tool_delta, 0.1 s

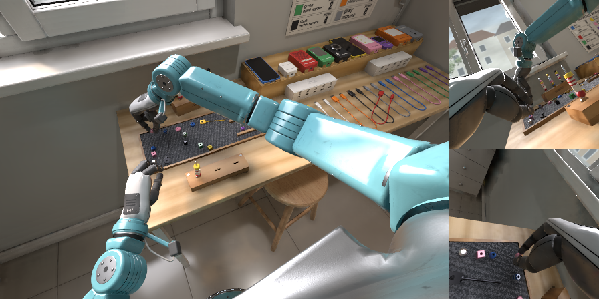R -214 472 429, 0 100 1, -95 0 32, 1, tips 15 36 125, 16 59 126, 7 44 67. L -164 463 273, 11 59 80, 17 78 -60, 2, tips 15 -38 124, 21 -55 125, 4 -56 125. Base. Camera 523, 0 80 60, 100 0 0

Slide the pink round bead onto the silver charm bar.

R510480476500501497499t501507498i501493498m500500498 L500500500500500500501t500500500i500500500m500500500 B500500500
